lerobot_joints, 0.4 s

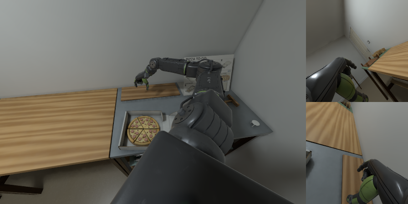R joints 33 83 -42 81 99 -45 -22, 467 -541 948, 0 0 -100, 98 20 0, 50, tips 15 3 124, 15 92 125, 7 43 74, -10 40 66, -21 39 60. L joints 52 67 -90 136 -29 -86 103, 460 278 1002, 68 19 -71, -68 -18 -71, 57, tips 15 2 125, 15 -96 126, 6 -44 74, -10 -40 66, -21 -39 60. Torso joints 474. Base. Head -57 47. Camera 66 -68 1442, 37 -58 -73, -84 -54 0
{"right_j1.pos": 32.8, "right_j2.pos": 83.2, "right_j3.pos": -42.2, "right_j4.pos": 81.0, "right_j5.pos": 98.8, "right_j6.pos": -45.0, "right_j7.pos": -22.1, "right_grip.pos": 52, "right_thumb_x.pos": 14.8, "right_thumb_y.pos": 2.5, "right_thumb_z.pos": 124.1, "right_index_x.pos": 15.0, "right_index_y.pos": 91.6, "right_index_z.pos": 124.8, "right_middle_x.pos": 6.6, "right_middle_y.pos": 43.5, "right_middle_z.pos": 73.7, "right_ring_x.pos": -9.5, "right_ring_y.pos": 39.9, "right_ring_z.pos": 65.8, "right_little_x.pos": -20.9, "right_little_y.pos": 39.1, "right_little_z.pos": 59.5, "left_j1.pos": 51.9, "left_j2.pos": 67.2, "left_j3.pos": -90.1, "left_j4.pos": 135.8, "left_j5.pos": -28.9, "left_j6.pos": -86.3, "left_j7.pos": 102.5, "left_grip.pos": 59, "left_thumb_x.pos": 15.2, "left_thumb_y.pos": 2.0, "left_thumb_z.pos": 124.8, "left_index_x.pos": 15.0, "left_index_y.pos": -95.9, "left_index_z.pos": 125.8, "left_middle_x.pos": 6.1, "left_middle_y.pos": -43.7, "left_middle_z.pos": 74.1, "left_ring_x.pos": -9.7, "left_ring_y.pos": -40.4, "left_ring_z.pos": 66.4, "left_little_x.pos": -21.5, "left_little_y.pos": -39.2, "left_little_z.pos": 59.6, "t1.pos": 473.8, "forward.pos": 0.0, "left.pos": 0.0, "turn_left.pos": 0.0, "pan.pos": -57.3, "tilt.pos": 46.7}

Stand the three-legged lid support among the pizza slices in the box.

{"right_j1.pos": 32.6, "right_j2.pos": 83.6, "right_j3.pos": -42.2, "right_j4.pos": 81.3, "right_j5.pos": 99.2, "right_j6.pos": -44.7, "right_j7.pos": -22.2, "right_grip.pos": 52, "right_thumb_x.pos": 15.3, "right_thumb_y.pos": 2.3, "right_thumb_z.pos": 124.1, "right_index_x.pos": 15.0, "right_index_y.pos": 91.5, "right_index_z.pos": 124.8, "right_middle_x.pos": 6.6, "right_middle_y.pos": 43.5, "right_middle_z.pos": 73.1, "right_ring_x.pos": -9.5, "right_ring_y.pos": 40.0, "right_ring_z.pos": 65.3, "right_little_x.pos": -20.8, "right_little_y.pos": 39.3, "right_little_z.pos": 59.8, "left_j1.pos": 51.9, "left_j2.pos": 67.3, "left_j3.pos": -90.2, "left_j4.pos": 136.2, "left_j5.pos": -29.1, "left_j6.pos": -86.5, "left_j7.pos": 102.5, "left_grip.pos": 59, "left_thumb_x.pos": 15.2, "left_thumb_y.pos": 2.0, "left_thumb_z.pos": 124.8, "left_index_x.pos": 15.0, "left_index_y.pos": -95.9, "left_index_z.pos": 125.8, "left_middle_x.pos": 6.1, "left_middle_y.pos": -43.7, "left_middle_z.pos": 74.2, "left_ring_x.pos": -9.7, "left_ring_y.pos": -40.7, "left_ring_z.pos": 65.5, "left_little_x.pos": -21.4, "left_little_y.pos": -39.2, "left_little_z.pos": 59.7, "t1.pos": 473.7, "forward.pos": -12.9, "left.pos": -2.8, "turn_left.pos": -5.0, "pan.pos": -57.2, "tilt.pos": 46.8}
